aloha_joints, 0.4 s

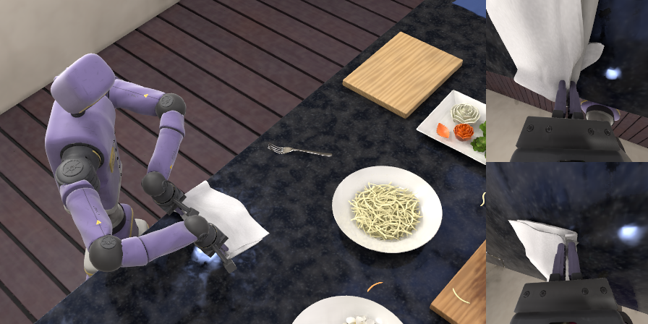R joints 96 72 -107 105 -90 54 83, 382 -246 28, 28 24 -93, -72 -59 -37, 4. L joints 97 -17 -106 92 82 -90 60, 267 -106 29, 26 22 -94, -72 -61 -34, 3. Torso joints 397. Camera 503 -1168 1440, -3 66 -75, 100 -3 -6
[1.684, -0.298, -1.849, 1.602, 1.426, -1.572, 1.046, 0.04, 1.676, 1.253, -1.873, 1.833, -1.576, 0.934, 1.443, 0.06, 0.397]

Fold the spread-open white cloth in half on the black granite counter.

[1.671, -0.303, -1.849, 1.597, 1.427, -1.562, 1.046, 0.00, 1.674, 1.261, -1.877, 1.839, -1.589, 0.942, 1.441, 0.09, 0.396]
